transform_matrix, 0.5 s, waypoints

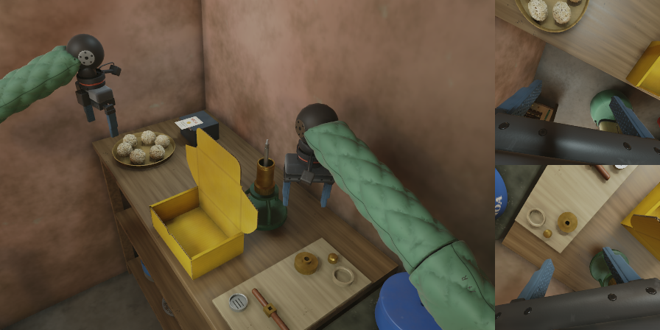R 817 24 202, 0 0 -100, -65 76 1, 80. L 641 601 248, 0 0 -100, 0 -100 0, 110. Base. Camera 208 -313 804, 61 52 -59, 66 -75 3
right matrix: -0.760 -0.650 -0.004 0.817 -0.650 0.760 0.003 0.024 0.001 0.005 -1.000 0.202; gripper: 0.080
left matrix: 1.000 0.000 -0.002 0.641 0.000 -1.000 -0.002 0.601 -0.002 0.002 -1.000 0.248; gripper: 0.110
base: 0.000 0.000 0.000

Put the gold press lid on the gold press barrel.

right matrix: 0.011 -1.000 -0.008 0.800 -1.000 -0.011 -0.005 -0.015 0.005 0.008 -1.000 0.098
left matrix: 1.000 0.000 -0.004 0.641 0.000 -1.000 -0.002 0.601 -0.004 0.002 -1.000 0.248
